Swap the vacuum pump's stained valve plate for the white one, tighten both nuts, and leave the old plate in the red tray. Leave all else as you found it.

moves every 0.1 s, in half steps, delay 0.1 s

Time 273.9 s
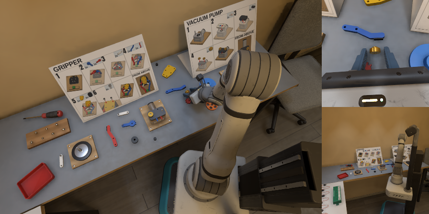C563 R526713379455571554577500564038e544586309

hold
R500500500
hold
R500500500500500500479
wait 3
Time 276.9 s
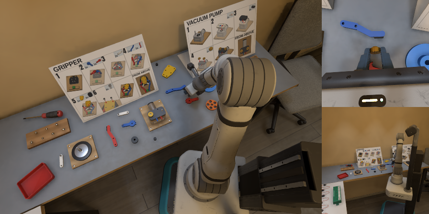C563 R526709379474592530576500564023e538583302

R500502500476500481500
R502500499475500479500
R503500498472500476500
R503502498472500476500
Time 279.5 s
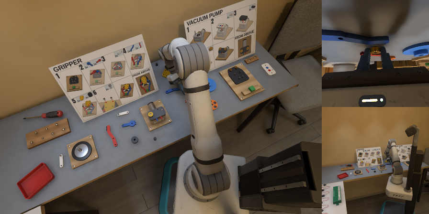C563 R526713378546571446576500565023e517611342

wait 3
R500500500500500500514
R500500500500500500512
hold
hold
R502494499
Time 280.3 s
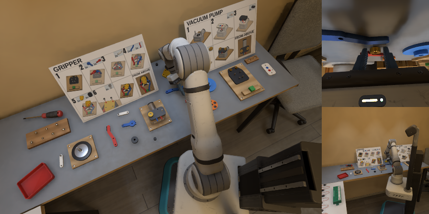C563 R526714378545571446576500565035e517611342

R502478496505500504500
R504458492510500507500
R507438490517502513500
R504426485525506514505
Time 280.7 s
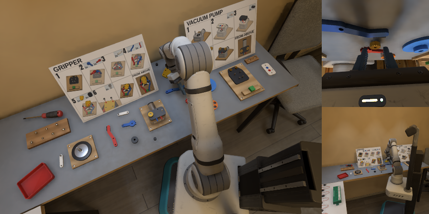C563 R527709378544574449576500565035e519607338

R493422480535516514500
R479428471541526515500
R460444462545534517500
R445462456545538517497
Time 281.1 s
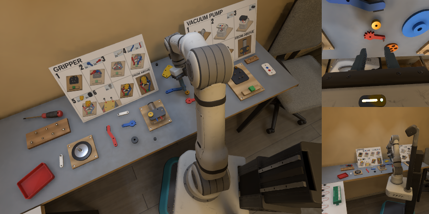C563 R526694373530588464583494555040e525591318

R433478453541540519500
R427492452537542520500
R427498452530544517500
R426500450523542515500
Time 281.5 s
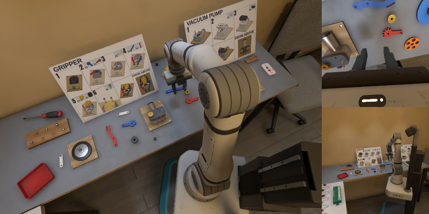C563 R512688363510599488596493526037e528581294

R428500449515542511500
R428500446510542507500
R430500445502542503500
R433500445498540501500
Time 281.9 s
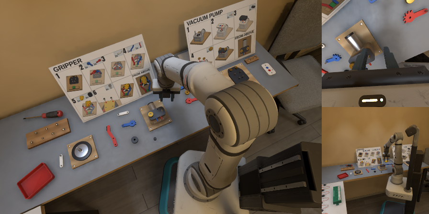C563 R497688352501600500600499494037e530579282

R435498449498534501500
R444502454500524500500
R459508468498512501500
R474510482498504501500
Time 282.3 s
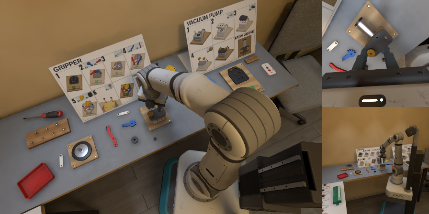C563 R484688341501600500595499470037e530578278

hold
R498500497
hold
hold
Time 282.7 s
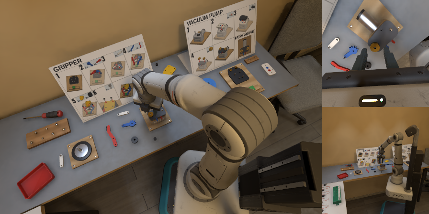C563 R481689338500600500595500468037e529578278

R498510501500500500503
R497520500
R497526500
R499526498500500500496
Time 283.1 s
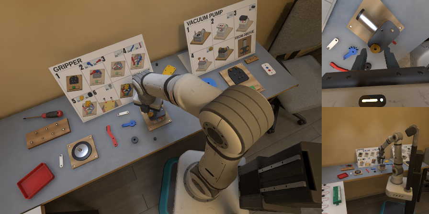C563 R480692338500600500595500468040e528579280

R500524500
R500520500
hold
R500502500
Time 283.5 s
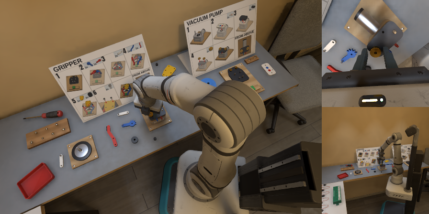C563 R480697338500600500595500468035e525579282

hold
R500500500500500500480
hold
hold
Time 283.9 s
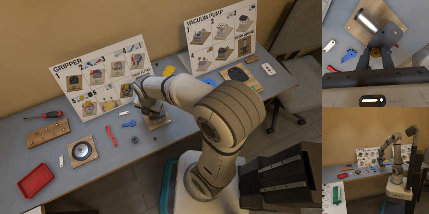C563 R480697338500600500595500468024e525579283

hold
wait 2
R498500501500456500500
R498500501500412500500
R498500501500394500500
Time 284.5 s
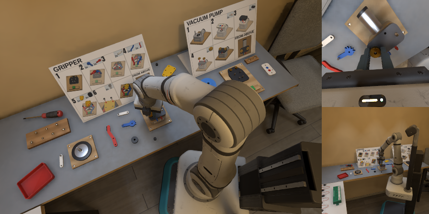C563 R480697338500600500599499489023e525579283

R498500501500394500500
R498500501500392500500
R498500501500392500500
R498500501500392500500
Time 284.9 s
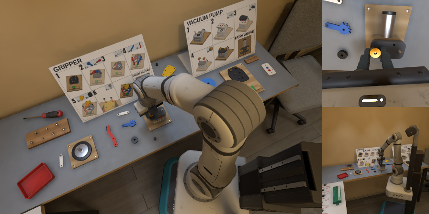C563 R480697339501600500578499562023e525579283

R498500501500392500500
R498500501500392500500
R498500501498392501500
R498500501498394501500
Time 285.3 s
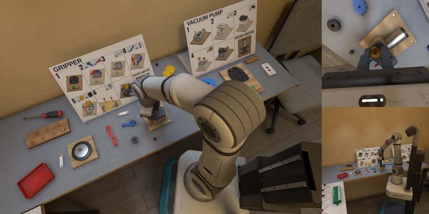C563 R480697339500600500511499599023e525579283

R498500501500394500500
R498500501500392500500
R498500501500392500500
R498498501500392500500
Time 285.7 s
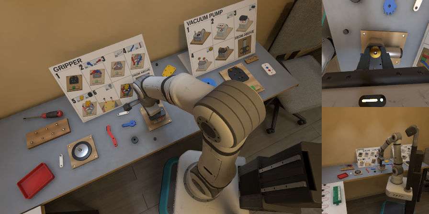C563 R480697339500600500437500578023e525579283

R498498501500392500500
R498498501500394500500
R498498501500394500500
R498498501500394500500
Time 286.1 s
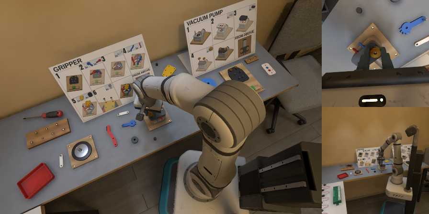C563 R480697338500600500401500511023e525579283

R500498500500400500500
R500498500498436501500
hold
R500498500500496500500
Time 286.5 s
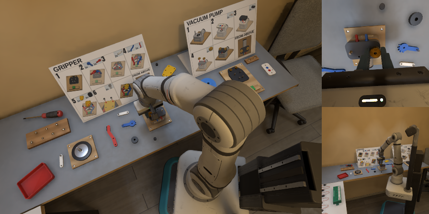C563 R480697338500600500411500455024e525579283

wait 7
R500496500500500500515
R500496500500500500509
hold
hold
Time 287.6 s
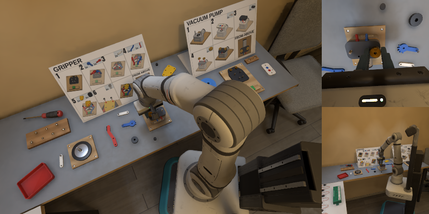C563 R480696338500600500411500454030e525579282

R500502500500526500500
R500500500500570500500
R500500500500602500500
R500500500500612500500
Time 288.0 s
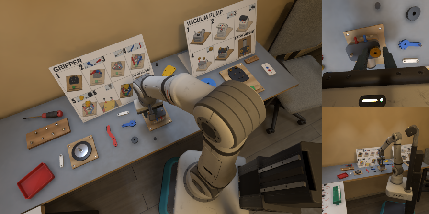C563 R480696338500600500403500476032e525579282

R500500500500612500500
R500500500500614500500
R500500500500614500500
R500500500500614500500
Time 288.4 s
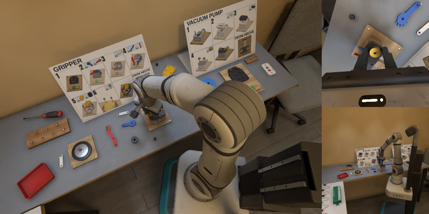C563 R480696339499600500417499556032e525579282

R500500500500612500500
R500500500500612500500
R500498500500614500500
R500498500500614500500
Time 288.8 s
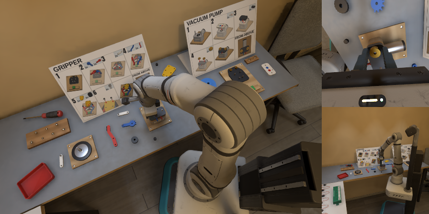C563 R480696339500600501485499599032e526579282

R500500500498614501500
R500500500498614501500
R500500500499614498500
R500500500499612498500
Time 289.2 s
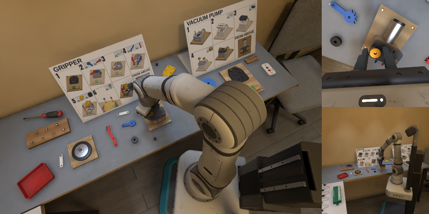C563 R480696339500600500564500577032e526579282

R500500500500612500500
R500500500500614500500
R500500500500614500500
R500500500500614500500
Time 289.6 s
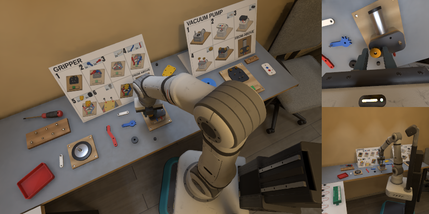C563 R480696339500600500599500515032e525579282

R500500500500614500500
R500498500500612500500
R500500500500612500500
R500500500500614500500
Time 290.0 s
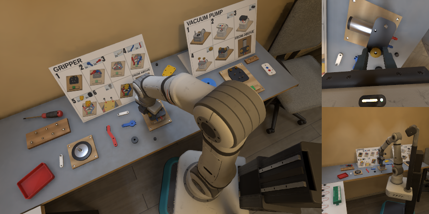C563 R480696338500600499577499436032e525579283

R500500500500614500500
R500500500500614500500
R500500500500614500500
R500498500500612500500
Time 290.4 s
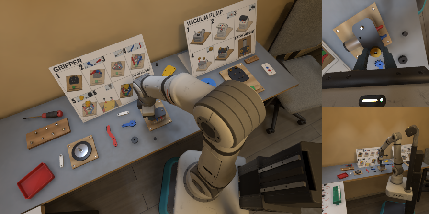C563 R480696338500600499494499400032e525579283

R500498500500588500500
R500500500500544500500
hold
hold
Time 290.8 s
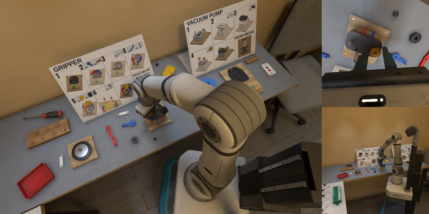C563 R480696338499600499438499422032e525579282

R500500500500500500488
hold
hold
hold
hold
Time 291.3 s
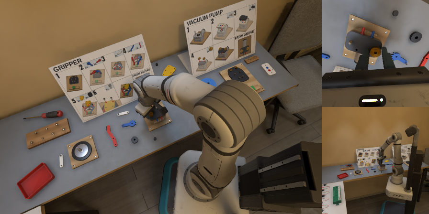C563 R480696338499600499437499422025e525579283

hold
R500498500500474500495
R500498500500430500500
R500498500500398500500
